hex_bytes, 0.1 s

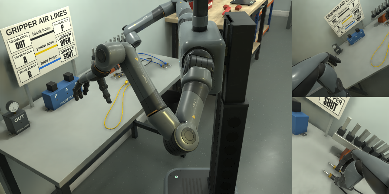R -209 776 1588, -6 100 -7, -80 0 60, 26, tips 16 25 123, 25 68 124, 6 68 124, -13 40 67. L -220 549 894, 0 100 -1, 88 0 -47, 96, tips 17 13 122, 29 -106 123, 6 -107 125, -18 -107 121. Base. Camera 1687, -3 53 85, 100 6 0

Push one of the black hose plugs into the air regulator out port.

7FC7FA841800800800BBF800800800800800800800800800800800800800800800800800800000800800800800800800800800800800800800800800800
